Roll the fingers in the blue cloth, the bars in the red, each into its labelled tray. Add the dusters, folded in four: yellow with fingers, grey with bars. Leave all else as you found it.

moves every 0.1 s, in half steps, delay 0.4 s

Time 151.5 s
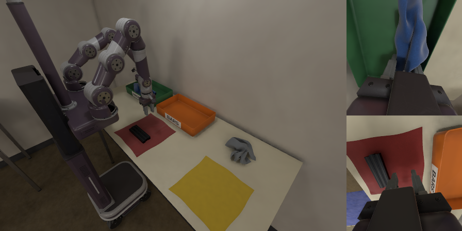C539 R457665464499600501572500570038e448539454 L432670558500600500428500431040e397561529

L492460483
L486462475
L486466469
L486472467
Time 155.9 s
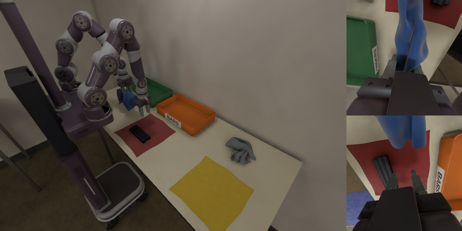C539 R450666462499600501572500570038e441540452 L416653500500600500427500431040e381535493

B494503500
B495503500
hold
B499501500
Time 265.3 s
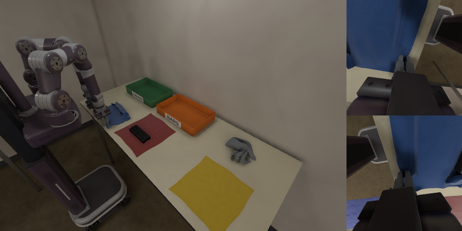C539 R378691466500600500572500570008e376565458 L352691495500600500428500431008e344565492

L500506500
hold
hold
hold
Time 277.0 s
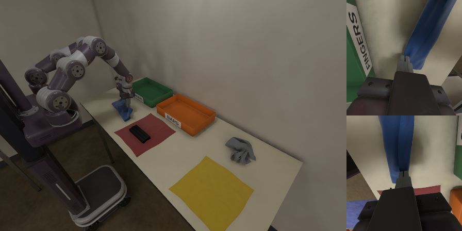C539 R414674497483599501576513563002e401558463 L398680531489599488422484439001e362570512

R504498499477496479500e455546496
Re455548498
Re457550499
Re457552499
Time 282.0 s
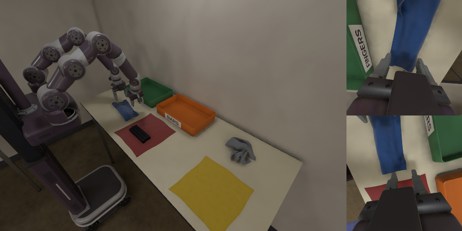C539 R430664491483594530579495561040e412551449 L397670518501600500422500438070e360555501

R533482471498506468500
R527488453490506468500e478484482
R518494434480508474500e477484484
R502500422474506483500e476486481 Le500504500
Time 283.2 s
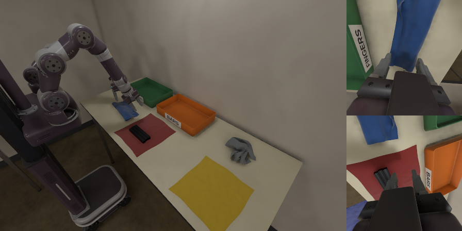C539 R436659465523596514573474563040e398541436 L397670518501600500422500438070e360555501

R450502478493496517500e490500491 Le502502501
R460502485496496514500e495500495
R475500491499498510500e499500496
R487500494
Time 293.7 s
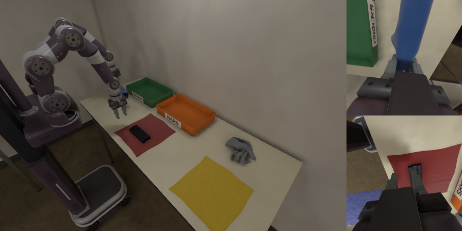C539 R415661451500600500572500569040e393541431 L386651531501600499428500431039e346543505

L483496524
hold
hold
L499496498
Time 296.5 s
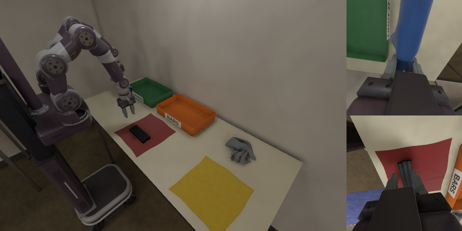C539 R427661454500600500572500569040e405541434 L391650546500600500428500431039e354543514

B502499500
B503498500
B504497500
B505496500
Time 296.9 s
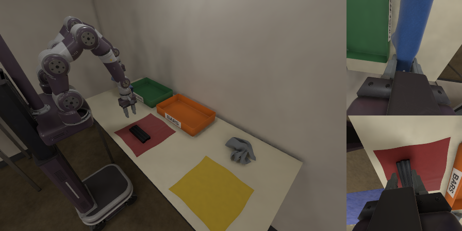C539 R429661454500600500572500569040e406541434 L393650547500600500428500431039e355543514

B507496500
B508495500
B508495500
B508495500
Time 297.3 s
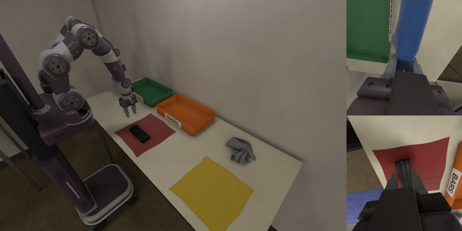C539 R430661455500600500572500569040e408541434 L394650547500600500428500431039e357543515

B509494500
B509494500
B509494500
B508495500
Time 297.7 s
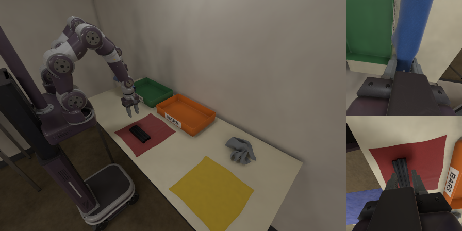C539 R434661455500600500572500569040e411541435 L397650548500600500428500431039e360543515

B508495500
B507496500
B506497500
B504498500
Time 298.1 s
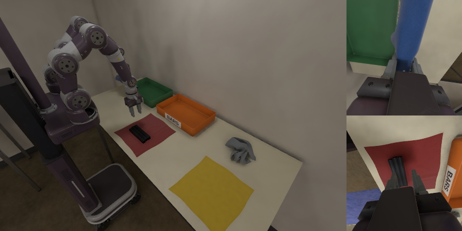C539 R438661456500600500572500569040e416541436 L402650548500600500428500431039e364543516

hold
B501499500
hold
B502499500
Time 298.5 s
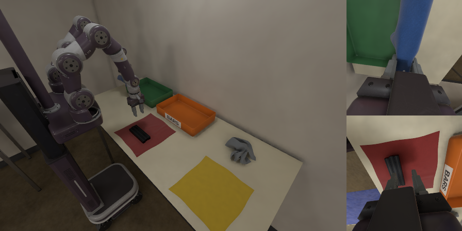C539 R442661457500600500572500569040e419541437 L405650549500600500428500431039e368543517

B503498500
B504497500
B505496500
B507496500
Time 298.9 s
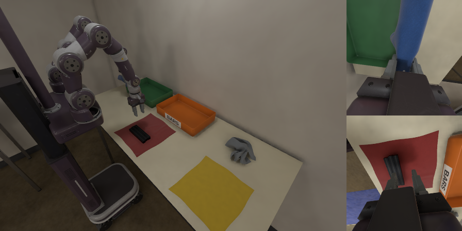C539 R442661457500600500572500569040e420541437 L406649549500600500428500431039e368543517

B508495500
B508495500
B509494500
B509494500
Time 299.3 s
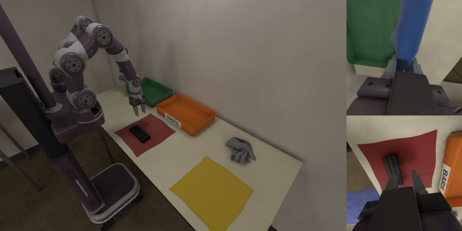C539 R444661457500600500572500569040e422541437 L408650550500600500428500431039e370543517

B509494500
B509495500
B508495500
B508495500
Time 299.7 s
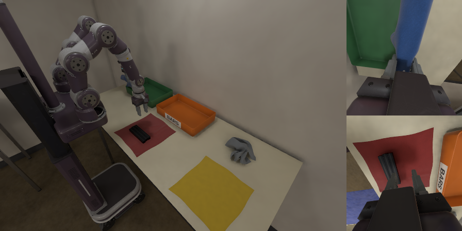C539 R449661458500600500572500569040e427541438 L412650551500600500428500431039e375543518

B507496500
B506497500
B504497500
B503497501
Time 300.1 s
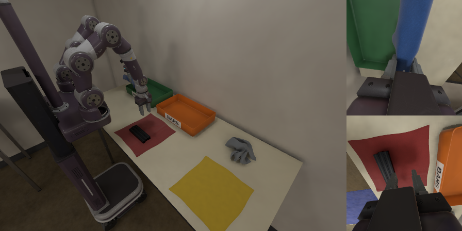C539 R453661459500600500572500569040e431541439 L416650552500600500428500431039e379543519

hold
B501500500
B502499499
B503498500
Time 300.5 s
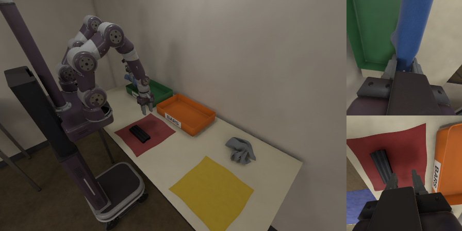C539 R455661460500600500572500569040e433541439 L419650552500600500428500431039e381543520

B505497500
B506496500
B508495500
B508495500
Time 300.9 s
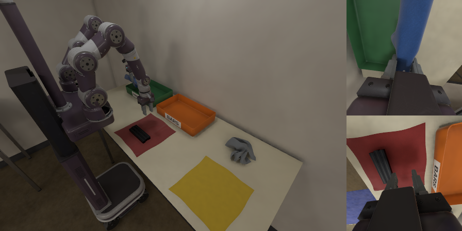C539 R456661460500600500572500569040e434541440 L419649552500600500428500431039e382543520

B509495500
B508495500
B508495500
B507495500
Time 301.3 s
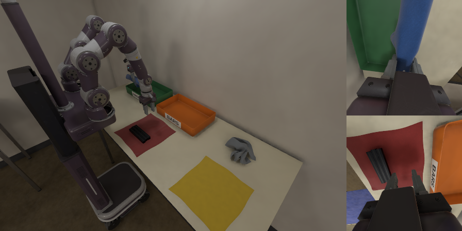C539 R459661460500600500572500569040e436541440 L422650553500600500428500431039e385543520

B507496500
B505497500
B503498500
hold
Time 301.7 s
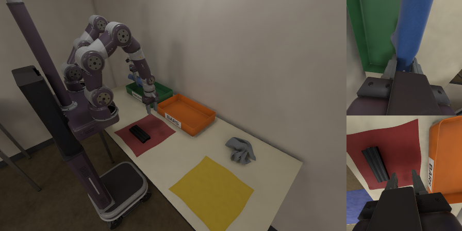C539 R463661461500600500572500569040e441541441 L427650554500600500428500431039e390543521

hold
hold
R498498499
hold
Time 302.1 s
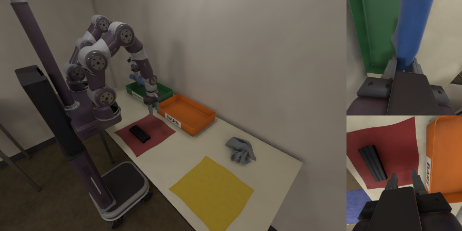C539 R465661462500600500572500569040e443541441 L429650554500600500428500431039e391543522

hold
hold
hold
hold
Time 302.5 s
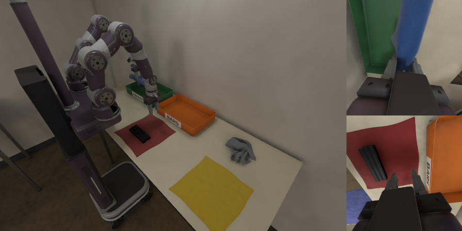C539 R465661462500600500572500569040e443541442 L429650554500600500428500431039e392543522

hold
hold
hold
hold
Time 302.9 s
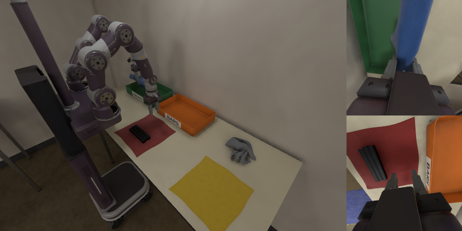C539 R465661462500600500572500569040e443541441 L429650554500600500428500431039e392543522

hold
hold
hold
L493516494497500503500
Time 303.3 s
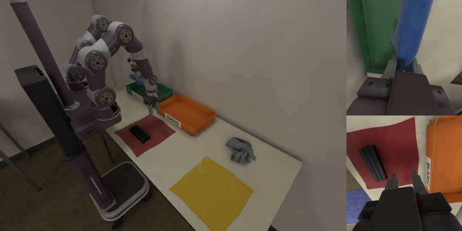C539 R465661462500600500572500569040e443541441 L429650554500600500428500431039e392543522

L490536489494500509500
L491548487491500510500
L492546490491500510500
L494544492494500509500
L496540493495500505500
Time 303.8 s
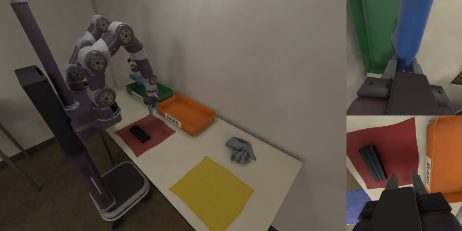C539 R465661462500600500572500569040e443541441 L428652553499600498428498431039e393546523

L498536493495500503500
L497532495497500503500
L501526502
L508518508
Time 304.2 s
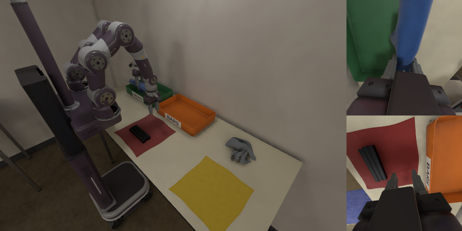C539 R465661462500600500572500569040e443541441 L427661552492599493428489431039e397552526

L514512516501500498500
L520510520503500497500
L521510522
L521512522503500497500
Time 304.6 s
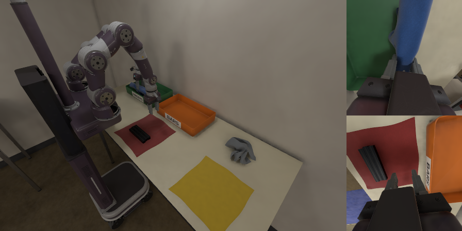C539 R465661462500600500572500569040e443541441 L427669552489599490429486432039e400558529

L521512520503500495500
L521512516506500493500
L519512515506500493500
L517514515506500493500
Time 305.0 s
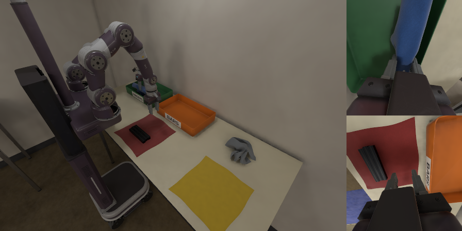C539 R465661462500600500572500569040e443541441 L431672556490599491428487431039e402563530

L518512517506500493500
L516512517506500493500
L518510519506500493500
L516510519506500493500
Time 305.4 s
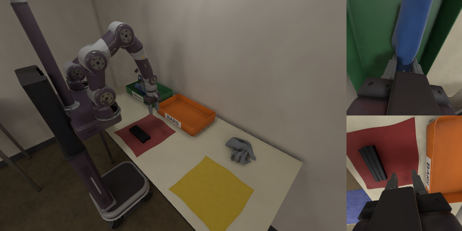C539 R465661462500600500572500569040e443541441 L436675560494600494428492431039e404567532

L518510519508500494500
L520512520508500494500
L522512518506500491500
L522510518506500491500
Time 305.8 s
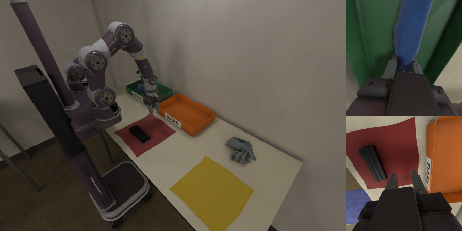C539 R465661462500600500572500569040e443541441 L440679564499600499428498431039e405571533

L522510518508500492500
L518510517508500492500
L515506514508500492500
L510502511506500493500
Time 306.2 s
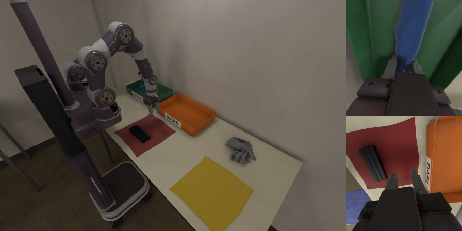C539 R465661462500600500572500569040e443541441 L444682568503600503428504431039e406574534

L505498503503500495500
L502496501
hold
hold
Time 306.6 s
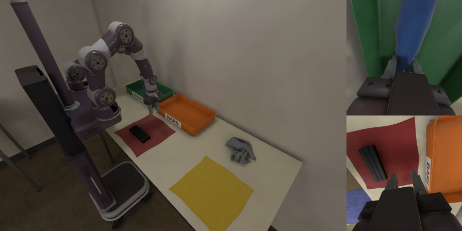C539 R465661462500600500572500569040e443541441 L448685572509599509428512431039e406578535

hold
hold
L503502505
L510508511
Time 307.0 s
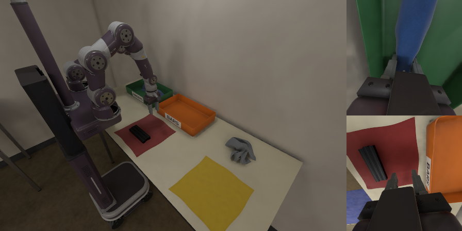C539 R465661462500600500572500569040e443541441 L449685573511599510429515432039e406578535

L511510511499500502500
L510508509
L506508508
L505506505500500500500
L503504503498500501500
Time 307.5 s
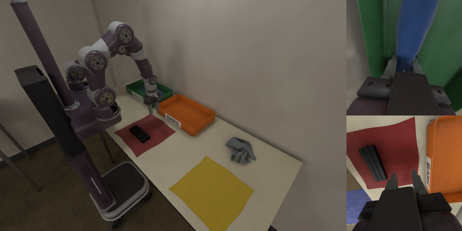C539 R465661462500600500572500569040e443541441 L451686574511599510428514432039e407580535

L503502503
hold
hold
hold
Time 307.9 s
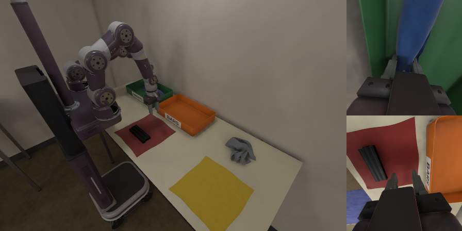C539 R465661462500600500572500569040e443541441 L453688576509599509428513432039e408586536

L498498499500500500490
L498498499500500500514
L498496499500500500508
L499496498500500500512
hold
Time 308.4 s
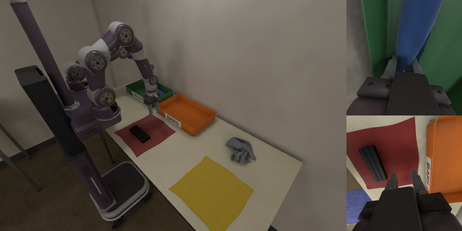C539 R465661462500600500572500569040e443541441 L453688576509599508428512432039e408587536

hold
hold
hold
hold
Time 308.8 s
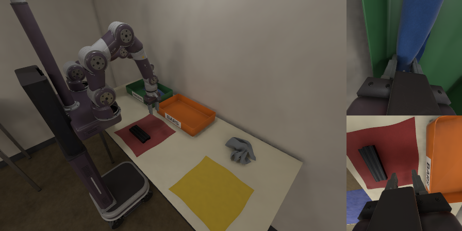C539 R465661462500600500572500569040e443541441 L453688577509599508428512432050e408586536

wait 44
L498498499500500500504
hold
L499496498
L499488498
L497478497
L495468497
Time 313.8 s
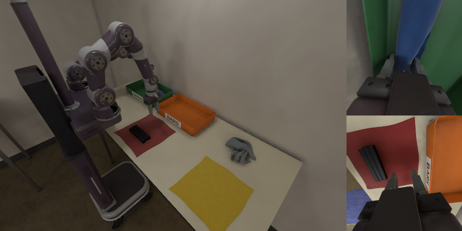C539 R465661462500600500572500569040e443541441 L453688577509599508428512432055e408586536

L495462497500500500505
L490454491499500502500
L482446483497500503497
L474442472497500505500
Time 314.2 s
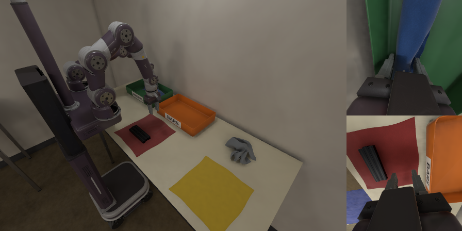C539 R465661462500600500572500569040e443541441 L453685576509599508428512432054e407583536

L467440468497500505494
L460442462494500507500
L455444459494500507495
L451444452494500507500
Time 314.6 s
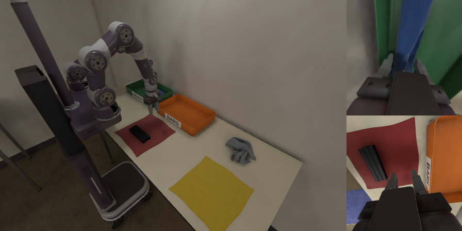C539 R465661462500600500572500569040e443541441 L450676574508599507428511431056e405572534

L448446449494500507495
L454458455494500507500
L467472468494500507500
L482486483495500505500
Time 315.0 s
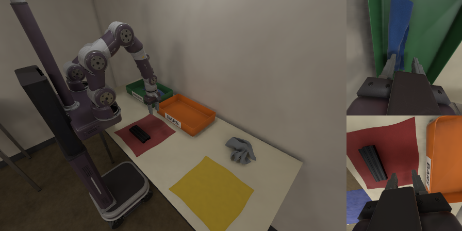C539 R465661462500600500572500569040e443541441 L442664566504600505428506431045e400558529

hold
hold
hold
hold
